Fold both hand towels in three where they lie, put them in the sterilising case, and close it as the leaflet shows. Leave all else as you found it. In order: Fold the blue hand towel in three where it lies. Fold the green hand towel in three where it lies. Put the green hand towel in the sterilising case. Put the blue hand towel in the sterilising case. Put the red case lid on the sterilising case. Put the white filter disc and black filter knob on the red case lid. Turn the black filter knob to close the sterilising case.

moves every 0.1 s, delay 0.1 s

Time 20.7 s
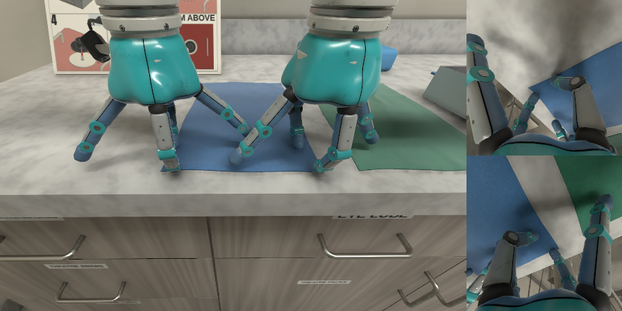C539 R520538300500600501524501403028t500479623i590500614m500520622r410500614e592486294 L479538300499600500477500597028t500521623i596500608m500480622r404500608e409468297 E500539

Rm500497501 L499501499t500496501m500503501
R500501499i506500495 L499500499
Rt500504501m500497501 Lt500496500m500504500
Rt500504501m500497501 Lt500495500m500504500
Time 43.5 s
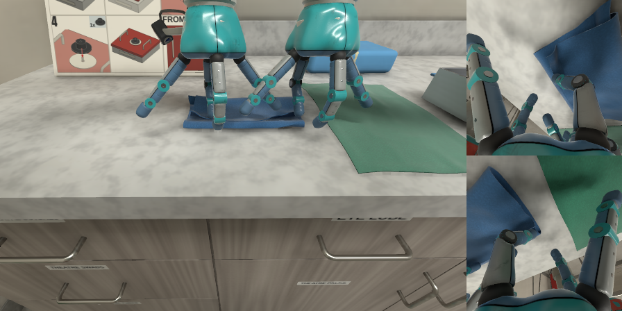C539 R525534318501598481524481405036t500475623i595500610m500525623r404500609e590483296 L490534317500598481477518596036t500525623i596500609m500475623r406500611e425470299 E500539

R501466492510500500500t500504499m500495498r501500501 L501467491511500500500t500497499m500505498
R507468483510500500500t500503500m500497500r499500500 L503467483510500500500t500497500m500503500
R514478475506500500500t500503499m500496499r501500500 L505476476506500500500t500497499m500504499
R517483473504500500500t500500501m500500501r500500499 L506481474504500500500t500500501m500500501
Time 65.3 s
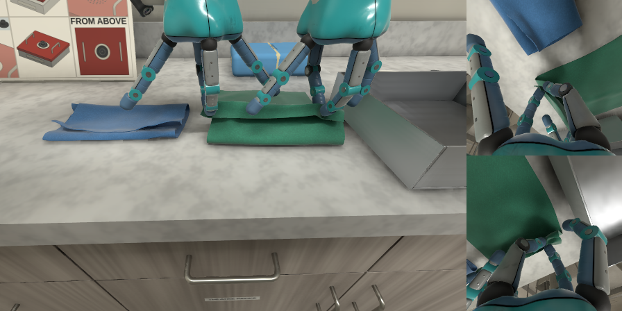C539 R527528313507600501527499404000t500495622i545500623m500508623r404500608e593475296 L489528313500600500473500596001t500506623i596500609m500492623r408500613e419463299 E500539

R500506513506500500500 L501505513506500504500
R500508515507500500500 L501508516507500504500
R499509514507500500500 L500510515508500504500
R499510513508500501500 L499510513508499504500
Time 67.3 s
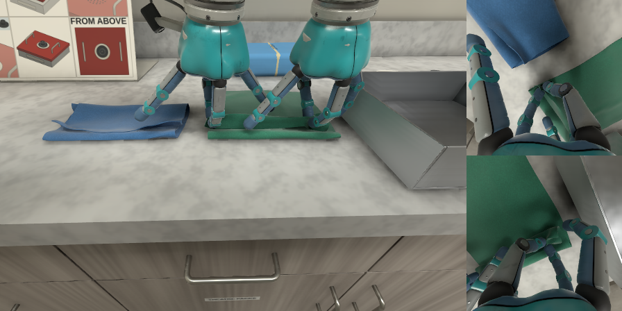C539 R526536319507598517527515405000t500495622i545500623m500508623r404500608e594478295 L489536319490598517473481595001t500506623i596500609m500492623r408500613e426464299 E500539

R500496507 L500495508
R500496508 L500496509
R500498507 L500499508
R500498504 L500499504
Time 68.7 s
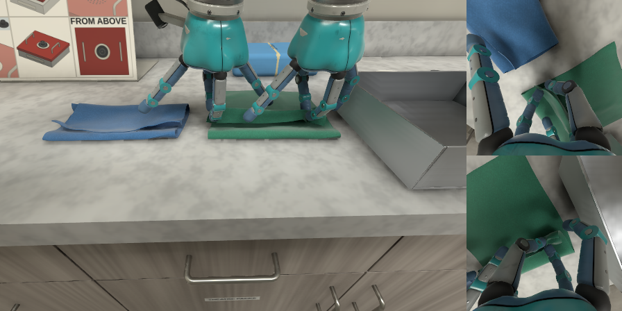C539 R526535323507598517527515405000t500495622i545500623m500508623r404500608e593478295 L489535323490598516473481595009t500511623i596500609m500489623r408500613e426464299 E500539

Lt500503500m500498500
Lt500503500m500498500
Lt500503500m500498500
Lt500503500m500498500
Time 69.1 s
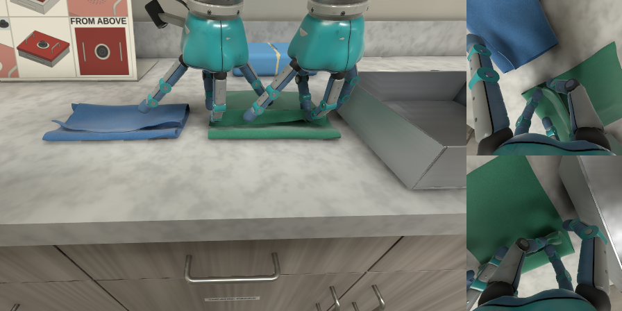C539 R526535323507598517527515405000t500495622i545500623m500508623r404500608e593478295 L489535323490598516473481595015t500515623i596500609m500487623r408500613e426464299 E500539

Lt500503500m500498500
Rt500493500m500506500 Lt500503500m500498500
Rt500492499 Lt500503500m500498500
Rt500492499 Lt500503499m500498500
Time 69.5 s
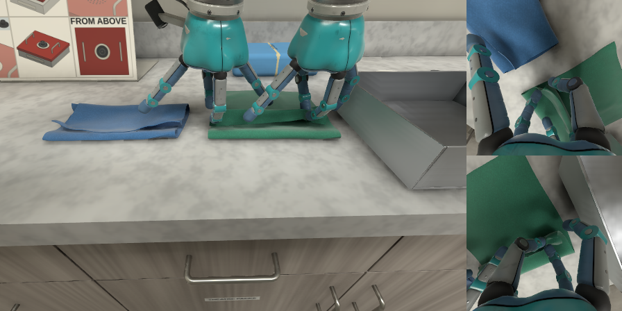C539 R526535323507598517527515405007t500490622i545500623m500511622r404500608e593478295 L489535323490598516473481595020t500518623i596500609m500485623r408500613e426464299 E500539

Rt500490500m500506500 Lt500503499m500498500
Rt500488501m500506499 Lt500504500m500498500
Rt500486502 Lt500505501m500498500
Rm500507500 Lt500506501m500498500
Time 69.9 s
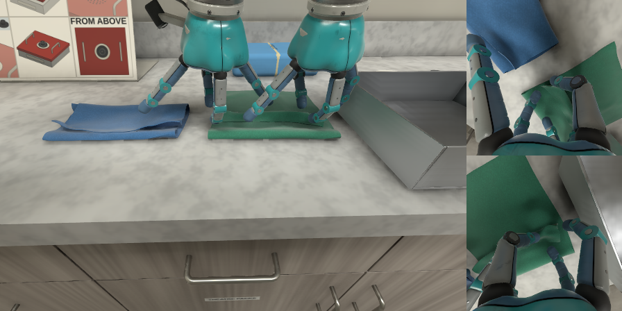C539 R526535323507598517527515405026t500477622i545500623m500517621r404500608e593478295 L489535323490598516473481595026t500523623i596500609m500483623r408500613e426464299 E500539

Rm500508501 Lt500505501m500498500
Rm500509501 Lt500504500m500498500
Rm500509501 Lt500502500m500498500
Rm500508501 Lm500498500
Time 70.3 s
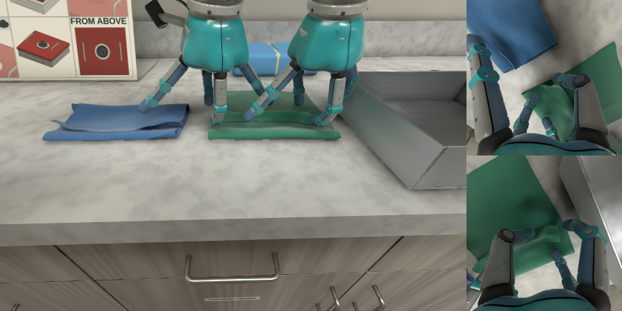C539 R526535323507598517527515405042t500472623i545500623m500527623r404500608e593478295 L489535323490598516473481595034t500528623i596500609m500481623r408500613e426464299 E500539

Lm500498500
Lm500498500
R499499499 L500499499m500498500
R497501502 L503501500m500498500
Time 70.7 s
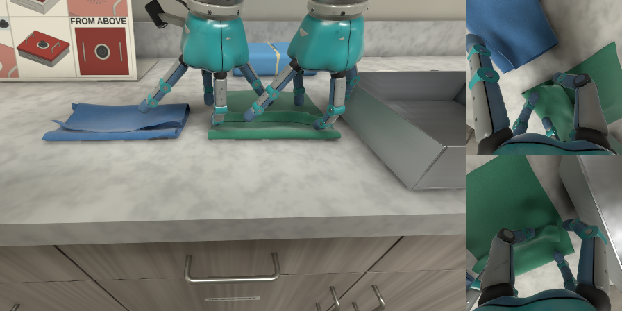C539 R526535323506598517527515405046t500472623i545500623m500531623r404500608e593478296 L489535323490598517473481595036t500528623i596500609m500479623r408500613e426464299 E500539

R494503505 L506504500m500498500
R494503507 L506504503m500498500
R496502507 L503501506m500498500
R498500509 L501499507m500498500
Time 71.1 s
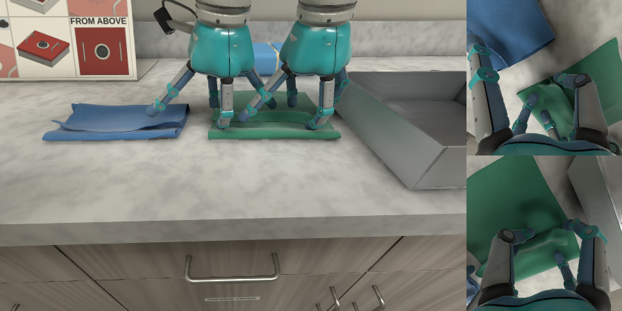C539 R524537326507598517527515405046t500472623i545500623m500531623r404500608e590479296 L491537324489598516473481595038t500528623i596500609m500477623r408500613e429466300 E500539

R499498511 L499499509m500498500
R499497511 L499499511m500498500
R499498510 L499498511m500498500
R499498506 L500498506m500497500
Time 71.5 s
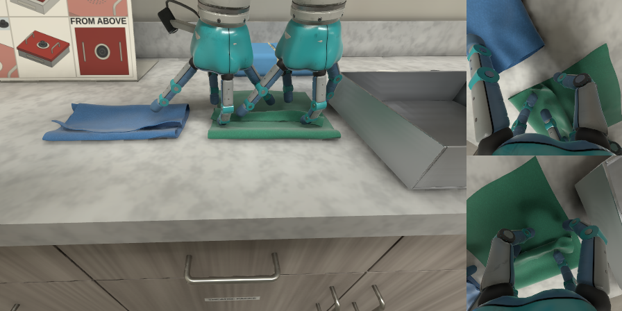C539 R523537331507598517527515405046t500472623i545500623m500531623r404500608e588478297 L491537329489598516473481595040t500528623i596500609m500475623r408500613e430466300 E500539

hold
Lm500497500
Lm500497500
R501499499 Lm500497500
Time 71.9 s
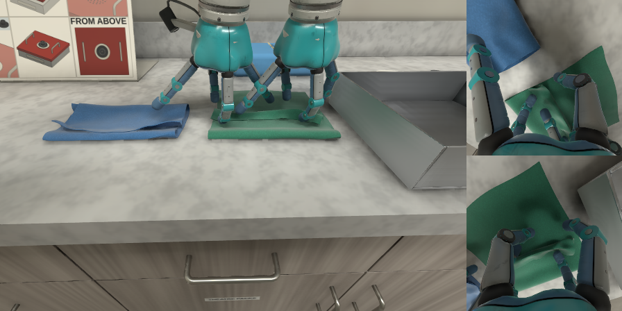C539 R523537332506598517527515405046t500472623i545500623m500531623r404500608e588478297 L491537330490598516473481595043t500528623i596500609m500472623r408500613e430466300 E500539

Lm500497500
hold
R500499501 L500498501
R499499505 L500497505
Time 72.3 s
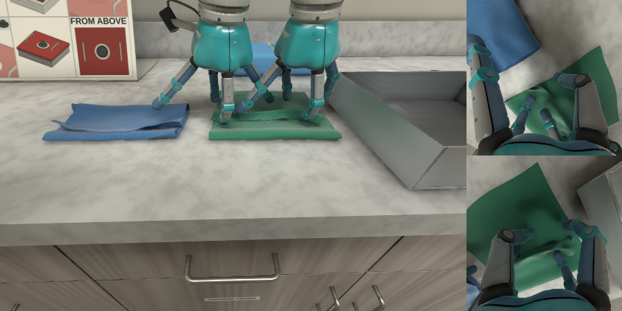C539 R524537332507598517527515405046t500472623i545500623m500531623r404500608e588478297 L491537330490598516473481595045t500528623i596500609m500469623r408500613e430466300 E500539

R499499508 L500497507
R499498508 L500498508
R499498507 L500498508
R499498507 L499498507
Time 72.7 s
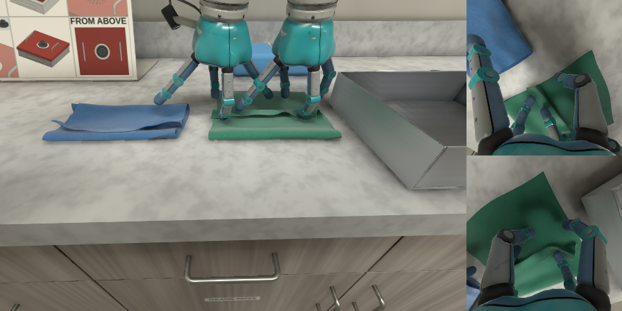C539 R523537336507598517527515405046t500472623i545500623m500531623r404500608e586478297 L491536334489598516473481595046t500528623i596500609m500469623r408500613e431467300 E500539

R500498506 L499498505
hold
hold
hold
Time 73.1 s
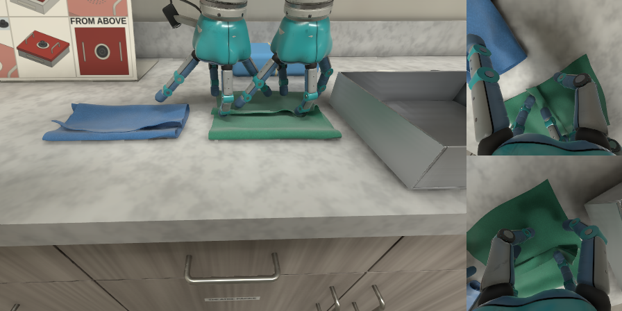C539 R523537337506598517527515405046t500472623i545500623m500531623r404500608e585478298 L490536335490598516473481595046t500528623i596500609m500469623r408500613e431467300 E500539

R501497501 L500497502
R501496503 L500496505
R501495505 L500495505
R500495506 L499495505
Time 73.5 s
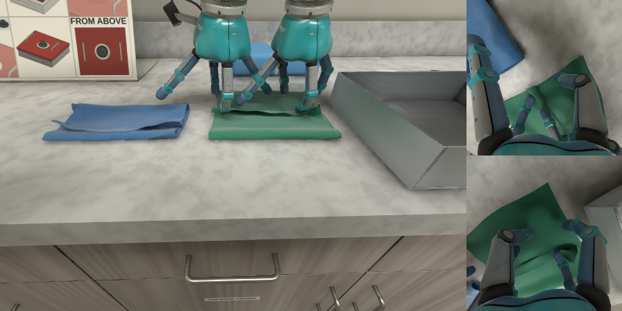C539 R523536339507598517527515405046t500472623i545500623m500531623r404500608e585478298 L490535337490598516473481595046t500528623i596500609m500469623r408500613e432466299 E500539

R499495507 L499496506
R499497508 L500497508
R499498509 L500498509
R499500510 L500500510
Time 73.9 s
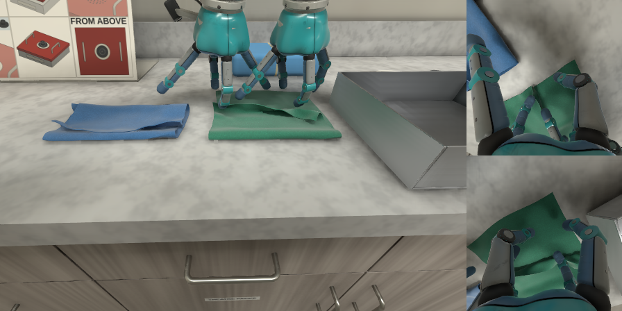C539 R523535344507598517527515405046t500472623i545500623m500531623r404500608e583477298 L490535342489598516473481595046t500528623i596500609m500469623r408500613e433467299 E500539

R499500511 L499501511
R500501510 L499501510
R500500506 L500499506
hold
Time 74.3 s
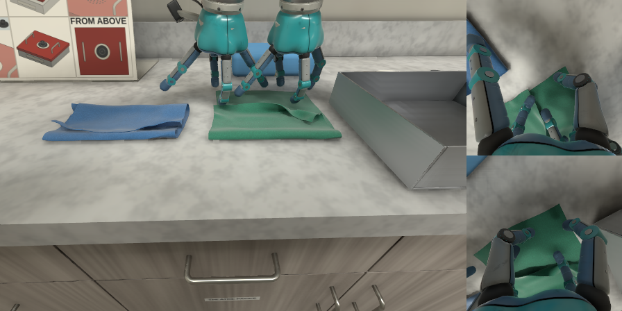C539 R523536347507598517527515405046t500472623i545500623m500531623r404500608e581477299 L490535345490598516473482595046t500528623i596500609m500469623r408500613e435468299 E500539

L500498499
hold
R500497498 L498497499
R496489493 L489487499
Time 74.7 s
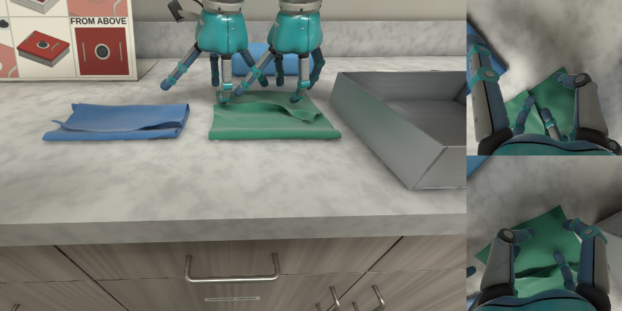C539 R523536347507598517527515405046t500472623i545500623m500531623r404500608e581477299 L489535345489598516473481595046t500528623i596500609m500469623r408500613e435468299 E500539

R491482486 L478477498
R481485477 L470477497
R474493470 L468484497
R476503473 L475490498
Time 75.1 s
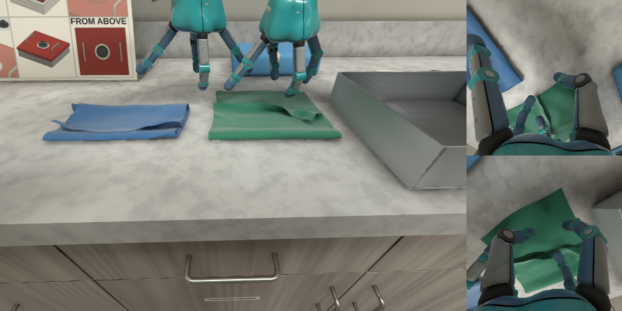C539 R515531338506598518527515405046t500472623i545500623m500531623r404500608e579475299 L478527345490598517473481594046t500528623i596500609m500469623r408500613e423462299 E500539

R483510480 L485494498
R491514489 L494496499
R498513498
R503508506 L500499499
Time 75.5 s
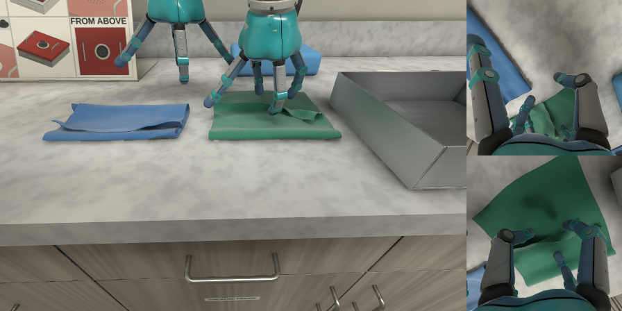C539 R511536333507598517527515405046t500472623i545500623m500531623r404500608e576478299 L474526344490598517473481595046t500528623i596500609m500469623r408500613e419461299 E500539

R507502510
R512498508
R516498504
R518498500
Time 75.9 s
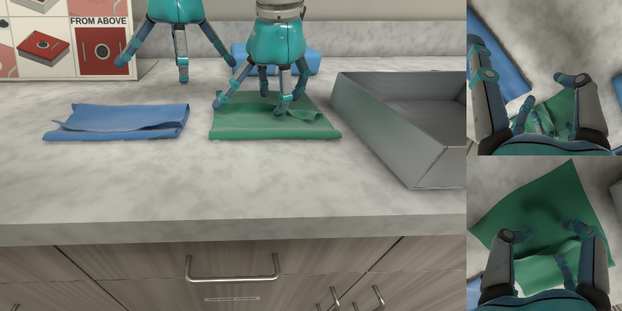C539 R517537337506598517527515405046t500472623i545500623m500531623r404500608e579478299 L474526344490598517473481595046t500528623i596500609m500469623r408500613e419461299 E500539

R518498498
R518498498
R516498498
R510498499
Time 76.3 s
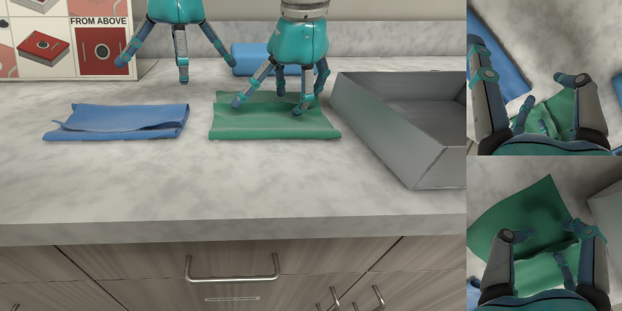C539 R523537336506598517527515405046t500472623i545500623m500531623r404500608e586478298 L474526344490598516473481595046t500528623i596500609m500469623r408500613e419461299 E500539

hold
hold
hold
R501491505497500500500 L512503506497500499500i504500496
R502484513494500500500 L523507513494500499500
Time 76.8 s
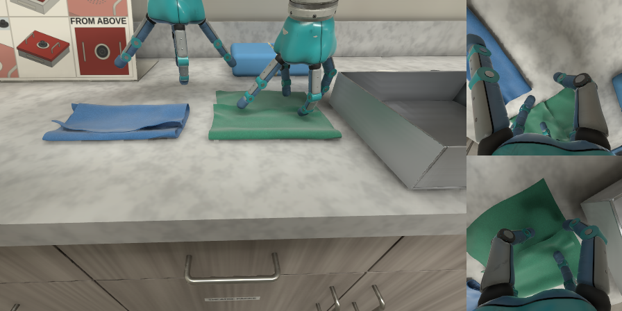C539 R524537337507598517527514405046t500472623i545500623m500531623r404500608e586477298 L474526345490598516473482595046t500528623i596500609m500469623r408500613e421462299 E500539

R503486523492500500500 L528509514493500499500i504500496
R504494530492500499500 L527510511492500498500i504500496
R503502527493500499500 L524513509492500498500i503500497
R502508520494500500500 L520514507494500498500
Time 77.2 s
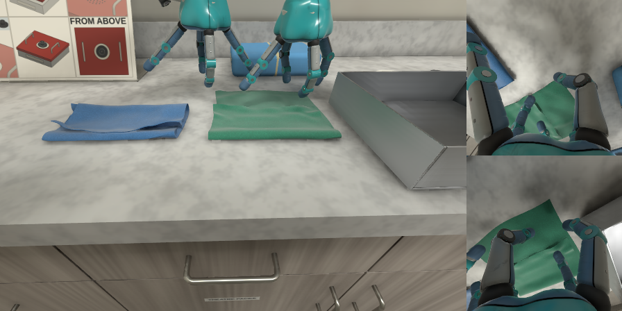C539 R526533349507600504527501404046t500472623i545500623m500531623r404500608e577475299 L487532351493600502473496596046t500528623i600500605m500469623r408500613e441469299 E500539

R502506511496500500500 L512508504497500499500
L503502501
hold
hold
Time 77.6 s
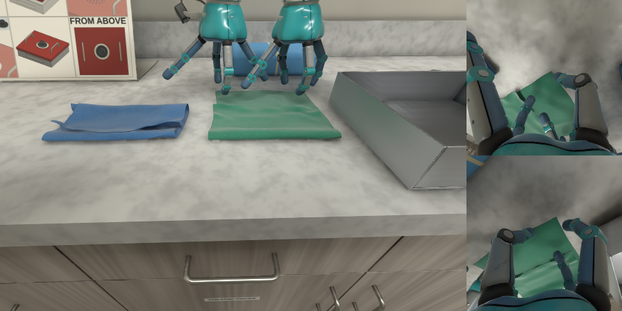C539 R526535352507600500527498404046t500472623i545500623m500531623r404500608e573476300 L490535352494600499473499596046t500528623i601500604m500469623r408500613e448472297 E500539

R500499499 Lt500491500m500507500
Lt500490500m500506501
Lm500506501
L500498499m500507500
